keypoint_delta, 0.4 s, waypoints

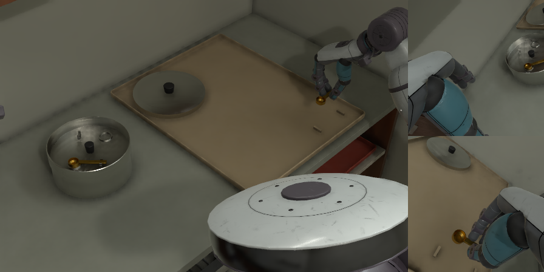R 322 947 1245, 0 100 0, -73 0 68, 6, tips 22 45 153, 30 72 154, 5 71 154. L -421 783 823, 0 100 0, 25 0 -97, 119, tips 21 14 152, 30 -130 154, 6 -130 154. Base. Camera 1047, 0 66 75, 100 0 0

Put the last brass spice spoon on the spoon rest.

R345478469500500513499500488t501507498i500495498m500498499 L500500500 B500500500
